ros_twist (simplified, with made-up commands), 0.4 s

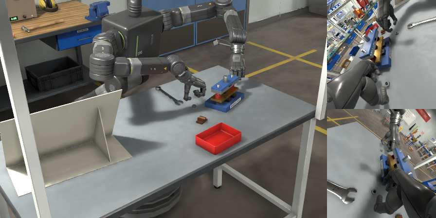R 476 -115 39, 0 0 -100, 43 90 0, 18, tips 17 23 107, 17 69 108, 6 43 74, -10 40 66, -22 40 59. L 524 146 32, 0 0 -100, -47 88 1, 21, tips 17 -23 106, 16 -74 108, 6 -43 74, -10 -40 66, -21 -39 59. Base. Camera 1408 -1533 909, -54 69 -47, 80 60 -4

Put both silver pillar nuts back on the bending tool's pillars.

right_twist: {linear: {x: -0.002, y: -0.001, z: -0.005}, angular: {x: 0.00, y: 0.00, z: 0.00}}
right_gripper: {position: 0.018}
right_thumb: {thumb_x: -0.003, thumb_y: -0.001, thumb_z: 0.000}
right_index: {index_x: 0.000, index_y: -0.002, index_z: 0.000}
right_middle: {middle_x: 0.000, middle_y: 0.003, middle_z: -0.001}
right_ring: {ring_x: 0.000, ring_y: 0.000, ring_z: 0.000}
right_little: {little_x: 0.000, little_y: 0.000, little_z: 0.000}
left_twist: {linear: {x: -0.001, y: 0.000, z: 0.001}, angular: {x: 0.00, y: 0.00, z: 0.00}}
left_gripper: {position: 0.018}
left_thumb: {thumb_x: 0.001, thumb_y: -0.001, thumb_z: 0.000}
left_index: {index_x: 0.002, index_y: 0.011, index_z: -0.003}
left_middle: {middle_x: 0.000, middle_y: 0.000, middle_z: 0.000}
left_ring: {ring_x: 0.000, ring_y: 0.000, ring_z: -0.004}
left_little: {little_x: 0.000, little_y: 0.000, little_z: 0.000}
cmd_vel: {linear: {x: 0.000, y: 0.000}, angular: {z: 0.000}}
